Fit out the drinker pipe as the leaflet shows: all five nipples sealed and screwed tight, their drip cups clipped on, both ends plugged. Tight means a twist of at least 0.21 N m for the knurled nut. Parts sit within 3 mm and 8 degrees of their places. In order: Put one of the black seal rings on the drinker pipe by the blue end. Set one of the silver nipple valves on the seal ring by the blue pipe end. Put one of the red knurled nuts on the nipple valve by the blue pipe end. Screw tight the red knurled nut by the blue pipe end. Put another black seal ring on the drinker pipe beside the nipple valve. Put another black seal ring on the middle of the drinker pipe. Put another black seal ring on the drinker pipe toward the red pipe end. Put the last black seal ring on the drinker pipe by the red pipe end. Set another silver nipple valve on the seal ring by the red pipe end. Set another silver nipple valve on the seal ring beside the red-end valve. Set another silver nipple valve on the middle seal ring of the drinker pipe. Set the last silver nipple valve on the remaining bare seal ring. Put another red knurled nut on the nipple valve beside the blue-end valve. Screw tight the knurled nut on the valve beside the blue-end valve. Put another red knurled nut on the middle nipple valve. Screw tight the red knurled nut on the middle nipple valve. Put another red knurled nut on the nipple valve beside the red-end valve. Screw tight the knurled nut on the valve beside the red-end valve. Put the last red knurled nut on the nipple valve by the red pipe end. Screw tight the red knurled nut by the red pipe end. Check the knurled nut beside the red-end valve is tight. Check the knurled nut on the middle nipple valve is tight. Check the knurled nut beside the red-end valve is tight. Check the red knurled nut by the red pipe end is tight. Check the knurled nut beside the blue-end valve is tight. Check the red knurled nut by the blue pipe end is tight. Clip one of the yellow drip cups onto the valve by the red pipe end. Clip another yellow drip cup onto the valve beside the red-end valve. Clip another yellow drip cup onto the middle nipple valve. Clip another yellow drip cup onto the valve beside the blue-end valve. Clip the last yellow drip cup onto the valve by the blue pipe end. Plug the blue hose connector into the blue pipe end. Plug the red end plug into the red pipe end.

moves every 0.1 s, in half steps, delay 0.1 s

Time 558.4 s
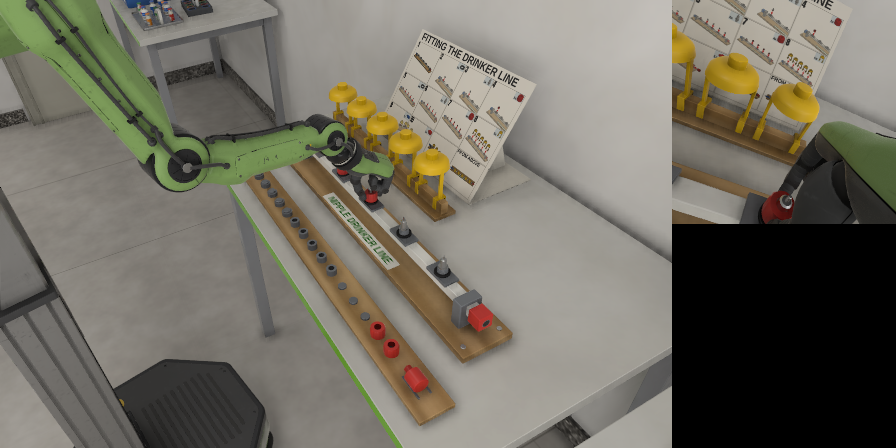C539 R512672483495599516596500529011t514528624i515565625m507545563r490543556e435608423

R499500498522526504500
R499500498524524503500
R499500496523524501500t504520494i503482494
R499500496523522501500
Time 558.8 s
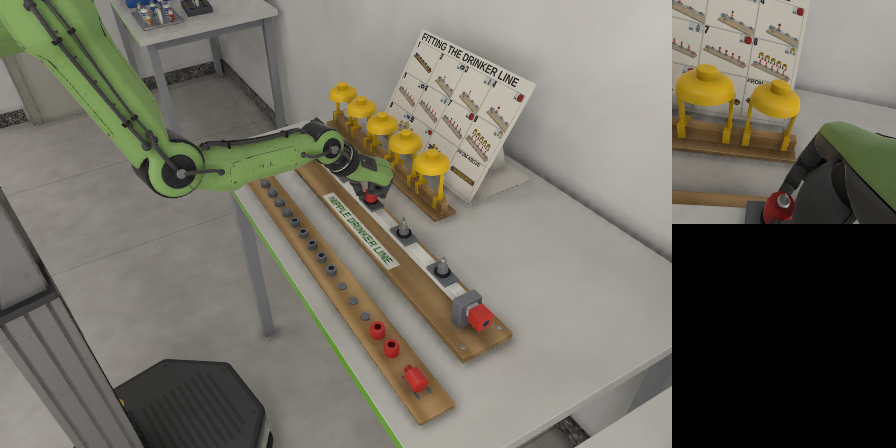C539 R512673483496595532599500512011t513528624i515564625m507545563r490543556e433608420

R499500496521518502500
R499500496519514500500
R499500498512508498500
hold
